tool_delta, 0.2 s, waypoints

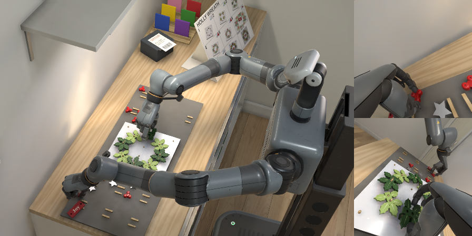R -6 1428 1233, 0 100 0, -51 0 -86, 23, tips 16 19 108, 26 72 110, 6 45 63, -14 43 57. L -250 1459 957, 0 100 0, 100 0 -6, 7, tips 16 -31 123, 25 -63 125, 6 -45 64, -14 -42 57. Base. Camera 1486, 5 73 68, 100 -7 0

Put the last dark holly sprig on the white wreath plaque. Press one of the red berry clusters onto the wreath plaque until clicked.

R499499502499500501485t502509498i499491497m500500500r500500500 L500500500500500500493t504488497i499512496m500500500r500499500 B500500500
